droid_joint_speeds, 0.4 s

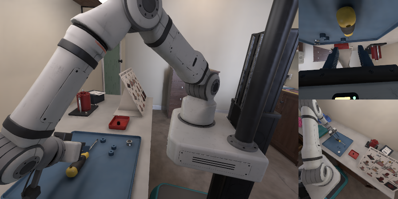R joints -52 54 90 -37 83 -26, 451 288 857, 13 -82 -56, 99 15 0, 45. Torso joints 484. Base. Camera 156 613 1164, 19 -93 -31, -97 -22 6

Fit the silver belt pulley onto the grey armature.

[0.13, -0.50, 0.61, 0.18, -0.61, 0.02, 0.59, 0.000, 0.000, 0.000, 0.000]
